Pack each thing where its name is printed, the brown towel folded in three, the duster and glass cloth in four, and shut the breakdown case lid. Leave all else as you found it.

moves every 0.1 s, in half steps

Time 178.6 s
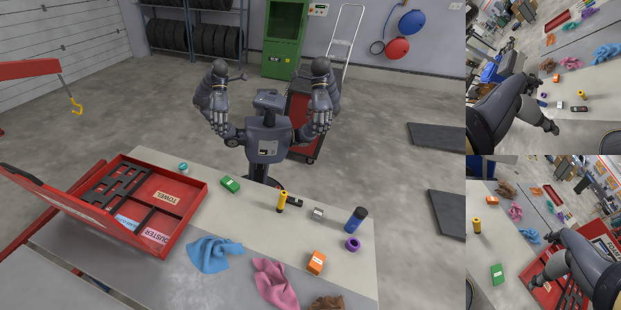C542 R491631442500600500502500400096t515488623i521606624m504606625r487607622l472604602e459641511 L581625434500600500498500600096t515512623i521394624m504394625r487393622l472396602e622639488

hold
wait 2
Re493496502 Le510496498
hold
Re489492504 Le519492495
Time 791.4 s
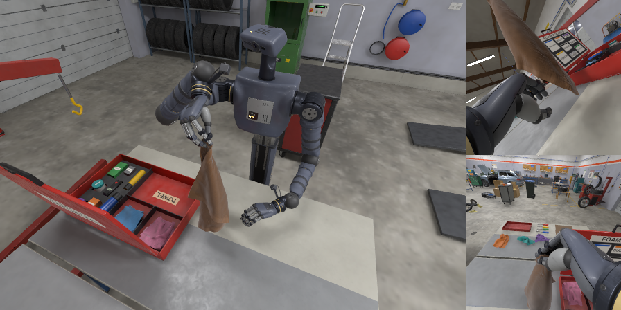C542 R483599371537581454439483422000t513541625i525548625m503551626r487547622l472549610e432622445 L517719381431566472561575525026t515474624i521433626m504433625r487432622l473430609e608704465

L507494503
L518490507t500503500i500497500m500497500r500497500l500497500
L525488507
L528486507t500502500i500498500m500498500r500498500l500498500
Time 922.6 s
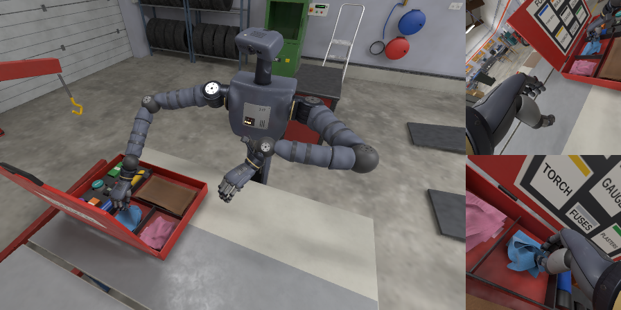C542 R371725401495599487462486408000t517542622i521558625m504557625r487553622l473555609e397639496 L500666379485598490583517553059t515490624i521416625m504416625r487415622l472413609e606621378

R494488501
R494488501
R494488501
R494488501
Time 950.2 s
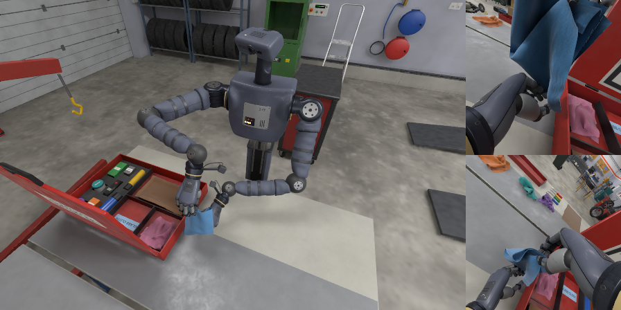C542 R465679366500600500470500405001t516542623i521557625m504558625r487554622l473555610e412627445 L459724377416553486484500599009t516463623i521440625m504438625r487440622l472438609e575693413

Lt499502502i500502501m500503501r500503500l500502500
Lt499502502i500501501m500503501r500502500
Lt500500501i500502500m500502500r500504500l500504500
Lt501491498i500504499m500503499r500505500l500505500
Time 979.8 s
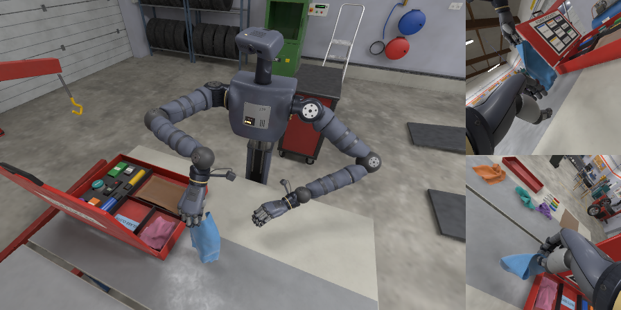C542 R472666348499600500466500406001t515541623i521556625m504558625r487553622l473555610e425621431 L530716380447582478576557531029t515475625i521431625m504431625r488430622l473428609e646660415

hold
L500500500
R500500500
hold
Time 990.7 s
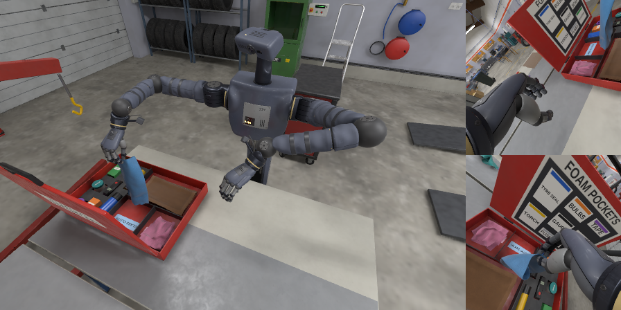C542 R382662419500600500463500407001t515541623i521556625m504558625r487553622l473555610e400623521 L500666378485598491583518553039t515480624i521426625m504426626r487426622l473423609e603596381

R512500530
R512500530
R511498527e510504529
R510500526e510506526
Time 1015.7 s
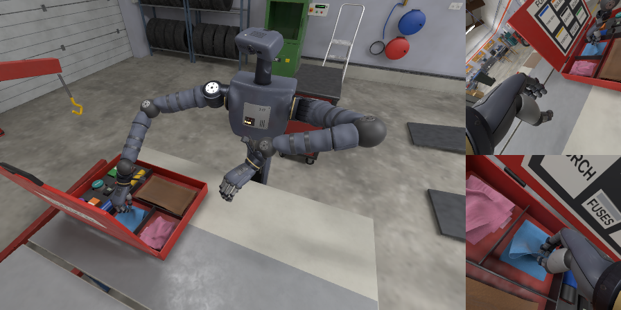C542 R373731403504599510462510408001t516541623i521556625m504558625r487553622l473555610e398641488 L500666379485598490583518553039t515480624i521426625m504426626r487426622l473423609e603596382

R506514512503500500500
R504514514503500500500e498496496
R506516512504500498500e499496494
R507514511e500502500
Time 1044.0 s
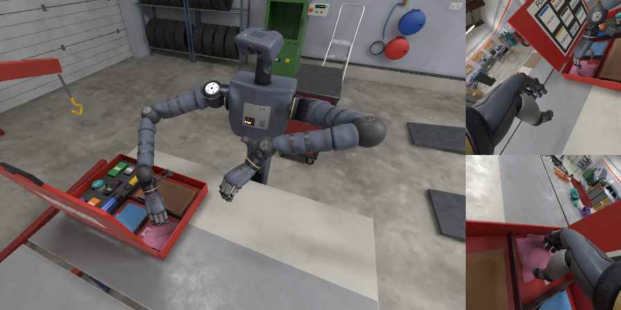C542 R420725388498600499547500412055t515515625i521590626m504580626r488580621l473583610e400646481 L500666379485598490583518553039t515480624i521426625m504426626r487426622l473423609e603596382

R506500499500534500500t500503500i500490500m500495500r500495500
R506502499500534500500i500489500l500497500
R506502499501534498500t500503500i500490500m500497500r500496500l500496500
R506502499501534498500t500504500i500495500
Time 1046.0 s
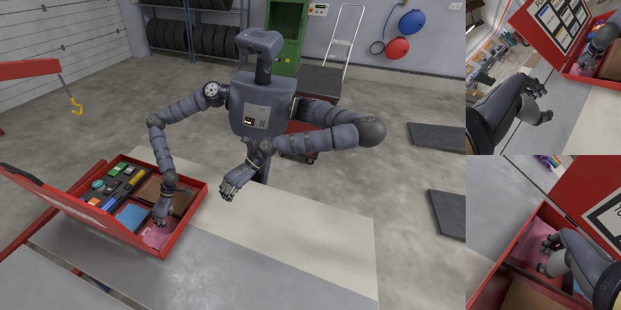C542 R424735388499600501462500407024t515527624i521566625m504567625r488567621l473569610e404656480 L500666379485598490583518553039t515480624i521426625m504426626r487426622l473423609e603596382

R500506500
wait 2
Ri500501500
hold
R500502500t500502500i500498500r500499500
R500504503t500506499i500496499m500499500
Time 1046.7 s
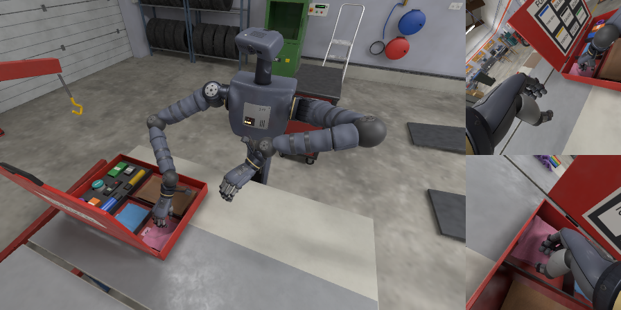C542 R424735388499600501463500407024t515527624i521566625m504567625r488567621l472569610e404657480 L500666379485598490583518553039t515480624i521426625m504426626r487426622l473423609e603596382

R500508503500502500500t500501500i500499500m499500500l500499500
R500510503t500504499i500498499m500498500
R502510501t500499500i500501500m500500501r500499500l500499500
R502510501t500503500i500498500m500499500
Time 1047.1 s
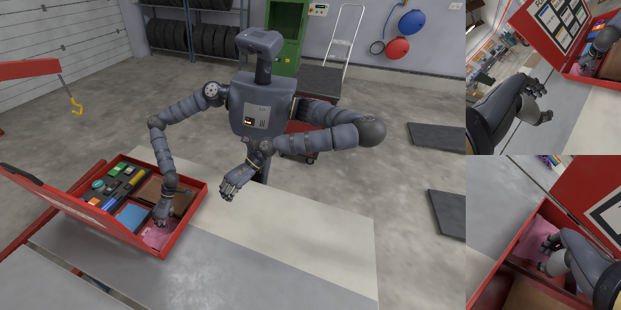C542 R424737388499600501462500408018t515531623i521563625m504565625r488566621l472568610e405658480 L500666379485598490583518553039t515480624i521426625m504426626r487426622l473423609e603596382

R500510503t500498501i500501501l500499500
R500510503t500503500i500498500m500498500r500494500l500494500
Rt500498500i500501500m500499500r500499500l500499500
Rt500498500
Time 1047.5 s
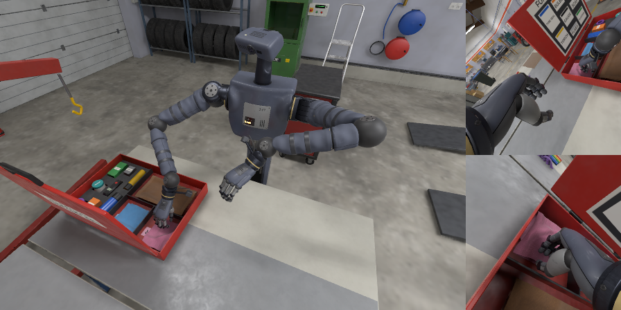C542 R424739389500600501462500408016t515532624i521563625m504564625r488562621l472564610e405659480 L500666379485598490583518553039t515480624i521426625m504426626r487426622l473423609e603596382

R500500500
hold
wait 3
R500502500
hold
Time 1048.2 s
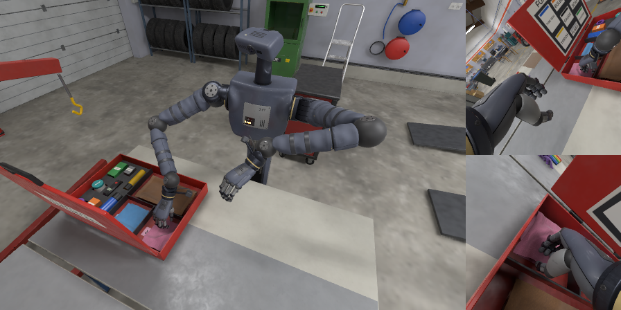C542 R424739389499600501462500408020t515530624i521564625m504564625r488564621l472567610e405659480 L500666379485598490583518553039t515480624i521426625m504426626r487426622l473423609e603596382

R502502501
R502502501
R500502500
hold
R500502500
hold
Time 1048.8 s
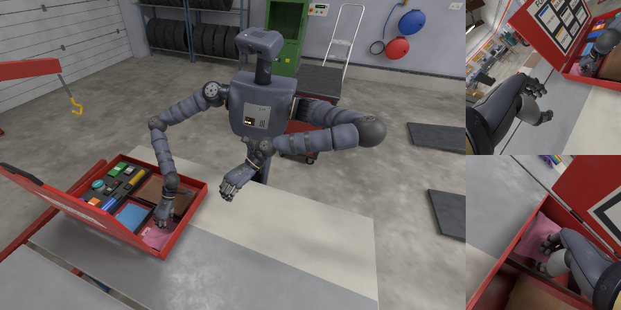C542 R424740389499600501462500408020t515530624i521564625m504564625r488564621l472567610e405659480 L500666379485598490583518553039t515480624i521426625m504426626r487426622l473423609e603596382

R500504500
R499504502500502500500
Ri500501501
hold
Rm500501501
hold
R499504502498500499500i500502500
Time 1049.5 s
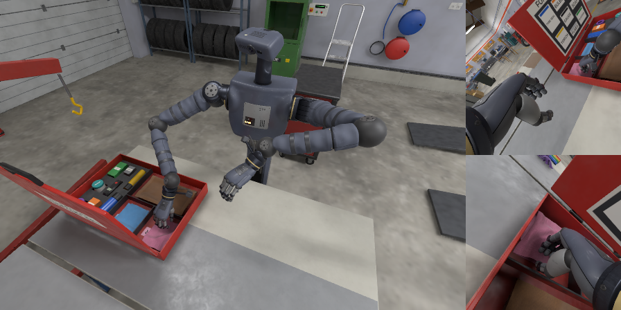C542 R424740389499600500461500408019t515529624i521563626m504564625r488564621l472567610e405659480 L500666379485598490583518553039t515480624i521426625m504426626r487426622l473423609e603596382

R500504503496500502500m501501500
R502504501492500504500
R500504500492500504500
R499506502492500504500
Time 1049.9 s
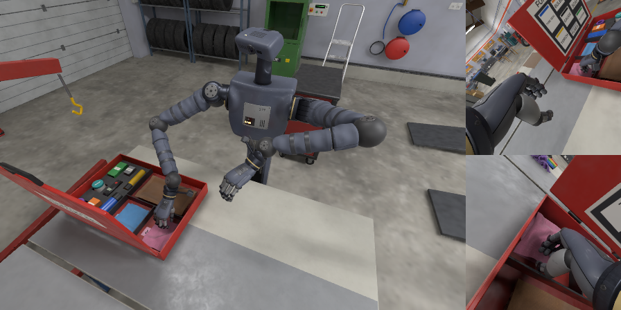C542 R424740388498600496461495408020t515530624i521564625m505564625r488564621l472567610e406660482 L500666379485598490583518553039t515480624i521426625m504426626r487426622l473423609e603596382

R499504502492500504500t500499501
R500504503493500502500m499501501
R502506501
hold
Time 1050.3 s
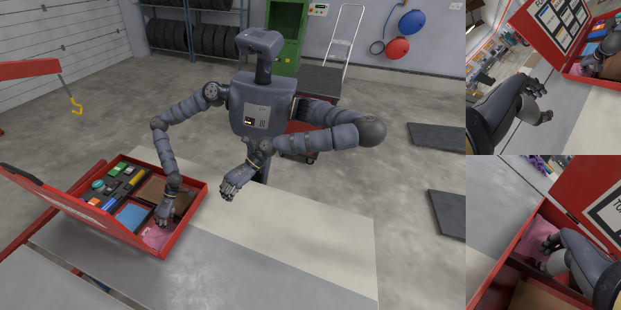C542 R424740388496599490461490408019t515530624i521565625m504565626r488564621l472567610e406661483 L500666379485598490583518553039t515480624i521426625m504426626r487426622l473423609e603596381

Ri500499500
hold
Rt500497500
R499506502
hold
Rm500501500
hold
Rt500497501
Rt500502500i500498500m500499500r500494500l500494500
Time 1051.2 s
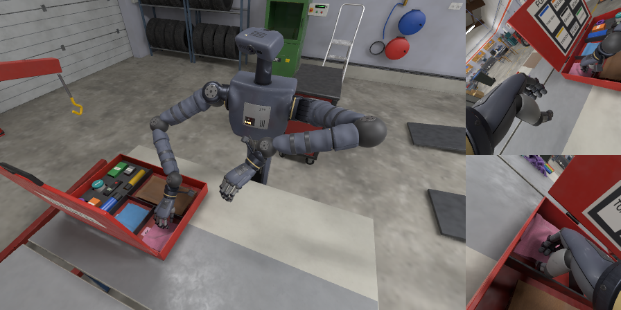C542 R424740388496599491461490408020t515530624i521564625m504565625r488564621l472567610e406661483 L500666379485598490583518553039t515480624i521426625m504426626r487426622l473423609e603596382

R500506500t501509498i500495499m500497499
Rt501515495i500492497m500495498
R498506499t501516495i500491497m500495498r500497500l500497500
R500504497t501512496
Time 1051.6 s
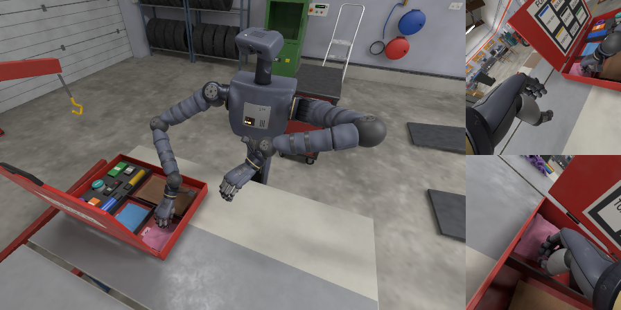C542 R424740388496599490461490408007t515539622i521559624m504561624r488559621l472561610e406662483 L500666379485598490583518553039t515480624i521426625m504426626r487426622l473423609e603596382

R500502497t501506498
R498504499t501505498m500497500
R497504497t501505498r500499500l500499500
Rt501504499i500498500
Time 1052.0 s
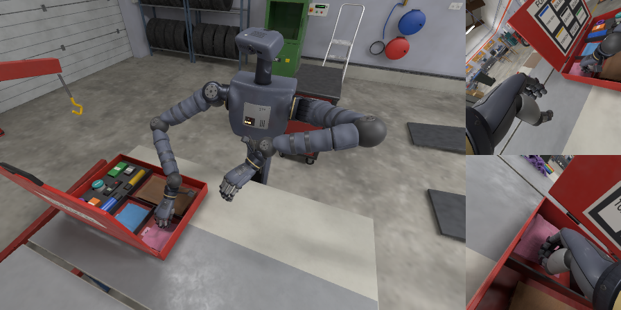C542 R424741387496599490461489408000t516544620i521555623m504559624r488557621l472559610e406662483 L500666379485598490583518553039t515480624i521426625m504426626r487426622l473423609e603596382

R498504499t501504499m500498500r500499500l500499500
R497504497t501505499i499497500m500498500r500499500l501499500
Rm500498500r500498500l501498500
R500504497t501506498i500496499m500498500
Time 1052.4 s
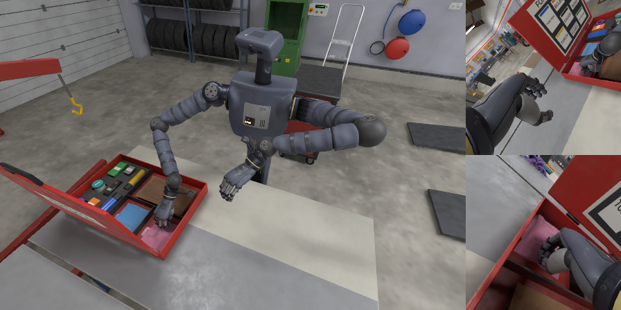C542 R423741387496599490462489408000t515545621i520554624m504557624r488555621l473557610e406662482 L500666379485598490583518553039t515480624i521426625m504426626r487426622l473423609e603596382

R500506497m500497500r500498500l500498500
R498506499t501507498i500496499
R498504499
Ri499496499r500499500l500499500
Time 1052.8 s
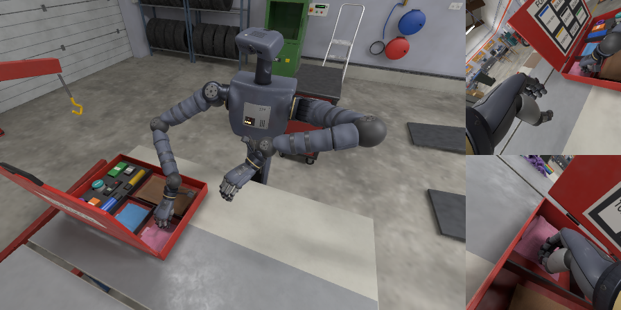C542 R423740387496599490461489408000t515545621i521554624m504555624r488553621l473556610e406662482 L500666379485598490583518553039t515480624i521426625m504426626r487426622l473423609e603596382

Rt502508497i500495498m501498499r500498500l500498500
Ri500494498m501497499
hold
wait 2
R500502500503500500500
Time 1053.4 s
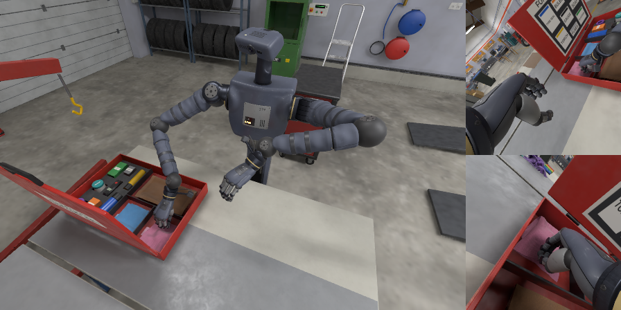C542 R423740386496599490461489408000t515545621i521553624m505553624r488551621l473554610e406662482 L500666379485598490583518553039t515480624i521426625m504426626r487426622l473423609e603596382

R500498500
R500496500503500500500t501506498i499495498m500499500
R498492499t501505498
R498492496501500498500t501502499i500497499m500501500r500502500l500502500
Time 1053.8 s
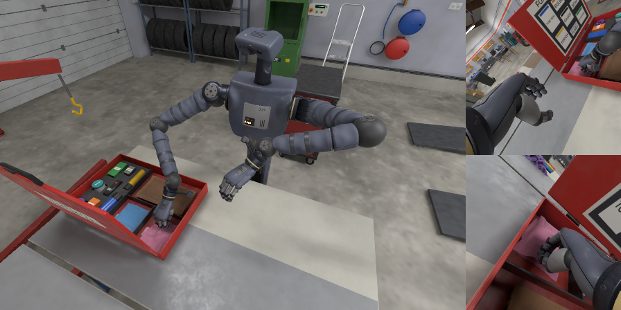C542 R423740386496600492462491408000t515545621i521554624m505553624r488551621l473554610e406661481 L500666378485598491583518553039t515480624i521426625m504426626r487426622l473423609e603596382

R497492495t500494501i500503500m499505501r499507501l500505500
R496494492t500488503i500507501m499508502r500508500l501507500
R495496491t500489503r500508500l500508500
R496498492t500489502i500508501m500507501r500508500l501506499
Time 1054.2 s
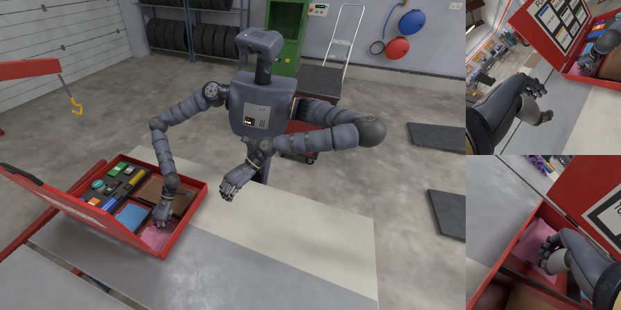C542 R422738385497600492461492408010t515535624i521560625m504560625r488559621l473561610e406660480 L500666379485598490583518553039t515480624i521426625m504426626r487426622l473423609e603596382

R495498493t500495500i500504500m500504500r500505500l499506500
R495498493t500493500i500506500m500506500r500506500l499508500
R496498492t500497500i500502500m500502500r500502500l499504500
R498498493t500495500i500505500m500505500r500505500l500505500
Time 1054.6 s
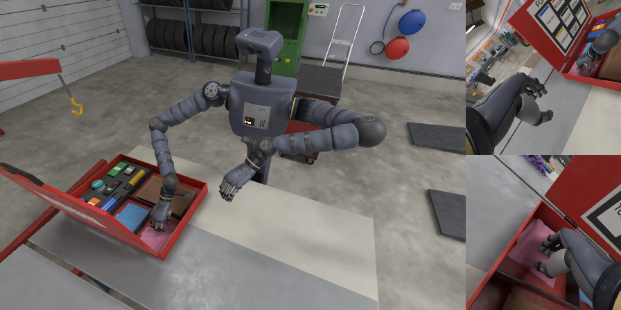C542 R421738383497600492461492408023t515528624i521566625m504566626r488567621l472569609e406660479 L500666379485598490583518553039t515480624i521426625m504426626r487426622l473423609e603596382

R498500496
R497504497
R498508499
R500508500
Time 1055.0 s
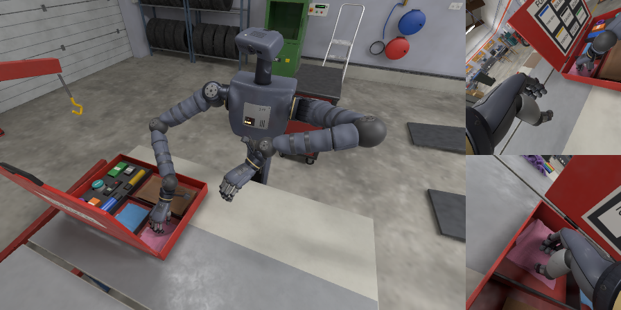C542 R421739383497600492461492408030t515525624i521569625m504570626r488570621l472572609e406661479 L500666379485598490583518553039t515480624i521426625m504426626r487426622l473423609e603596382

R502506501
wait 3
Rt500499500
R500502500
R500504500t501498501
hold
R500506500
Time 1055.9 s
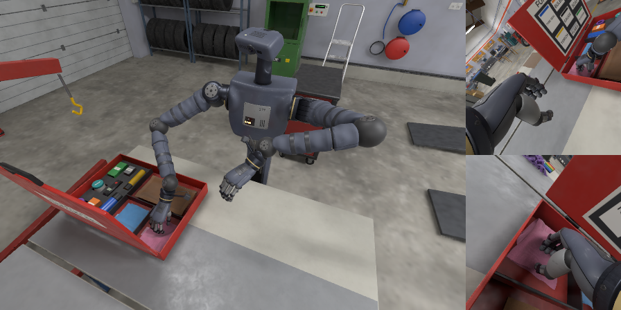C542 R421739383497600492461492408030t515525624i521569625m504570626r488570621l472572609e407661479 L500666379485598490583518553039t515480624i521426625m504426626r487426622l473423609e603596382

hold
hold
Rt501498500
Rt501497500
hold
Rt501497501
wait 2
Rt501502500i500498500m500498500r500494500l500494500
R500508503499500502500t501510498i500495499m500496499
R502508504496500502500t502517495i500491498m500494498r500495500
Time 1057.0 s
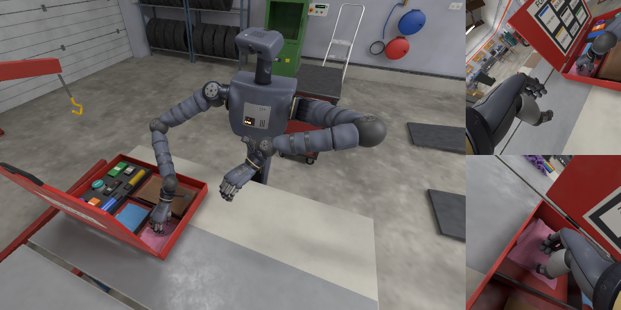C542 R421740383496600492462491408025t515527624i521567625m504568625r488566622l472567609e407661479 L500666379485598490583518553039t515480624i521426625m504426626r487426622l473423609e603596382

R500506503496500502500t502518495i500491498m500495498r500497500l500497500
R500504503496500502500m500496499r500498500
R500502503496500502500i500496499m500497500r500497500l500497500
R500502503494500501500t500503500i500497500m500497500r500497500
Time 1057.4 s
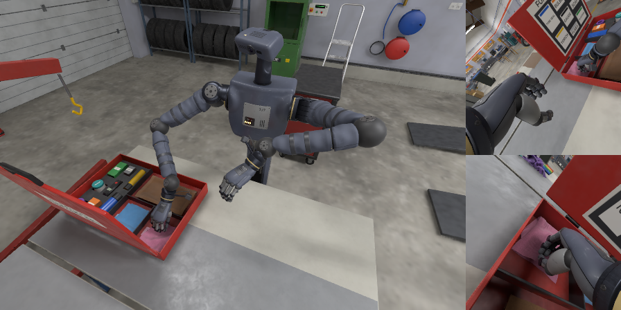C542 R421741383495599489462488408001t517544619i521559623m504562624r488562622l472564609e407662480 L500666378485598491583518553039t515480624i521426625m504426626r487426622l473423609e603596382

R500504503494500501500i500497500m500497500r500497500l500497500
R500506503496500502500t500503500i500497500m500497500r500497500l500497500
R500506503497500503500t500503499i500496499m500496499r500497500l500497500
R502508504497500503500t500504499r500497500l500497500
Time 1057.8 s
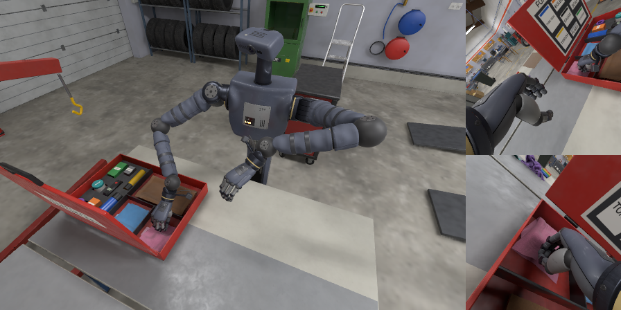C542 R421741384494599486462484409000t517546620i521556623m504560624r488558622l472560609e407663482 L500666379485598490583518553039t515480624i521426625m504426626r487426622l473423609e603596382

R502508504497500500500i500496499m501496500
R502508504497500500500t500503499r500498500
R503508505497500500500t500503499i499495499l501499500
R503510505497500500500t500504499m500497500r500498500l501498500
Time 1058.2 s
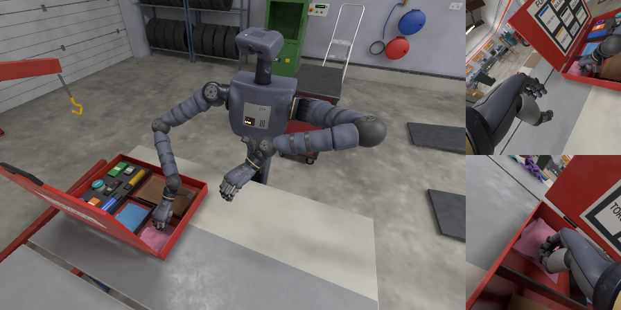C542 R421741384493598483462481409000t516548619i521556624m505557624r488556622l472558609e407664483 L500666379485598490583518553039t515480624i521426625m504426626r487426622l473423609e603596381

R503510505497500500500i499494498m500497499
R502510507499500502500t501505499r500498500l500498500
R501512506499500502500i500493498m500497499
R501512506499500502500
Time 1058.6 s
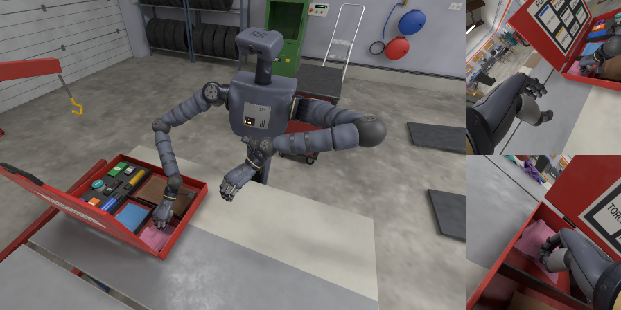C542 R422741384491598480463478410000t516548620i520557624m504556624r488554622l473556609e408665484 L500666379485598490583518553039t515480624i521426625m504426626r487426622l473423609e603596381

Rt501505498r500499500l500499500
Ri500492497m500496499
hold
hold
R500508503
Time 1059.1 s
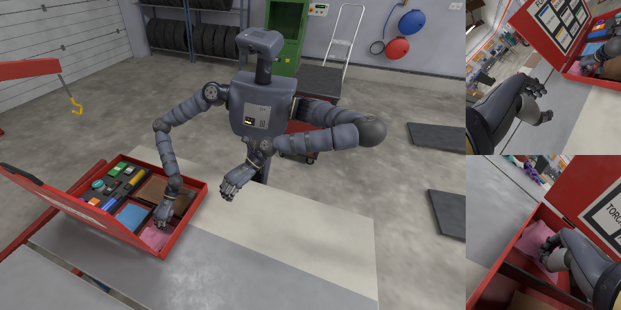C542 R422741384491597479463477410000t516549620i521557625m504556624r488553622l473555609e408665485 L500666379485598490583518553039t515480624i521426625m504426626r487426622l473423609e603596382

R500504503504502498500
R500498503505502497500t501505498r500499500l500499500
R499494502505500497500i499492497
R500490500505500497500m500497499
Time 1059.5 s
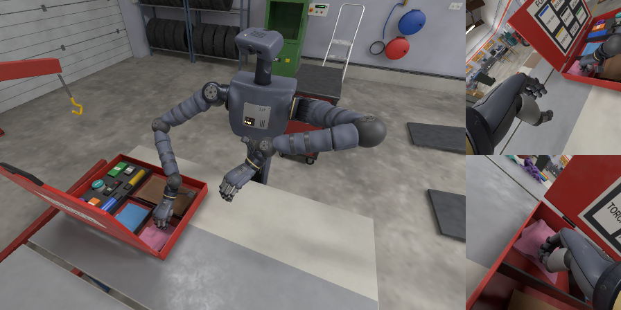C542 R422740385493598482462481410000t516548620i521556624m504554624r488552622l472554609e407664484 L500666378485598491583518553039t515480624i521426625m504426626r487426622l473423609e603596382

R501486498504500498500
R500484497504500498500i499492497
R498486499504500498500
R500488500504500498500
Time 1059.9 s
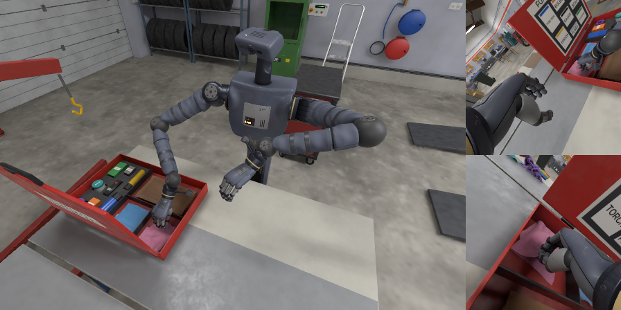C542 R422737385494599485462484409000t515548620i520556624m504553624r488552622l472554609e406662484 L500666379485598490583518553039t515480624i521426625m504426626r487426622l473423609e603596382

R500488500504500498500
R498488499504500498500t501506497
R500490500
hold
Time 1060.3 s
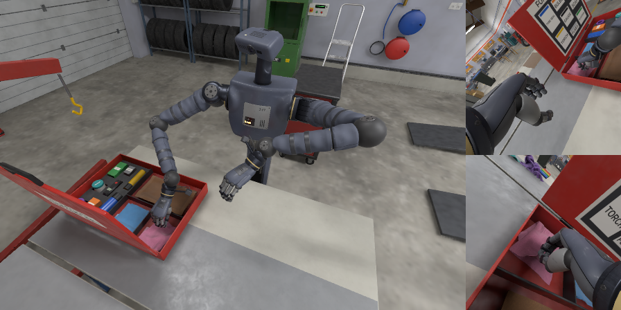C542 R422735385495599488461487409000t515548620i520556624m504553624r488552622l472554609e405660483 L500666379485598490583518553039t515480624i521426625m504426626r487426622l473423609e603596382

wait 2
Rt501504499i500493498
R500500497500502500500t501502500m500499500
Rt501499501i500496499m500501500r500502500l500502500
R500502500500502500500t500491502i500501500m500505501r500506500l500506500
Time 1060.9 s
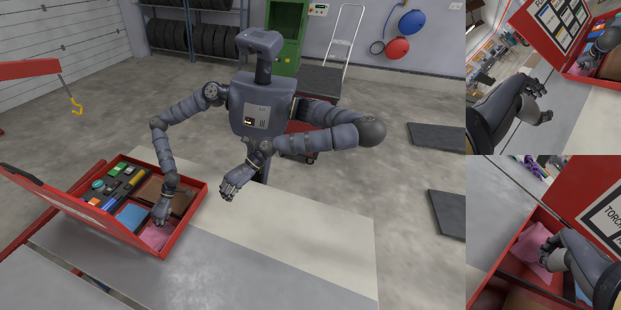C542 R422735384495599488461487409000t515547621i521556625m504553624r488552622l472554609e405661483 L500666379485598490583518553039t515480624i521426625m504426626r487426622l473423609e603596382

R500502500t500484503i500507500m500509501r500508499l500507500
R498502499500504500500t500488503i500505501m500506501r500507500l500506500
R498500499502506501500t500488502i500509501m500509501r500510500l500507500
R498500499502506501500t500494500i500504500m500505500r500506501l500507500
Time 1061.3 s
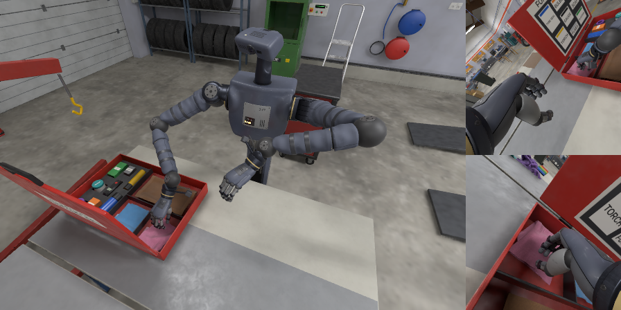C542 R421735384494599488458487410018t515530625i521564626m504564625r488564621l472564609e406661482 L500666379485598490583518553039t515480624i521426625m504426626r487426622l473423609e603596382

R498498499500508500500t500493500i500506500m500507500r500507500l500508500
R496496499500510500500t500498500i500502500m500502500r500502500l500504500
R497496497500510500500t500495500i500505500m500505500r500505500l500506500
R497496497501510498500m500503500l500504500
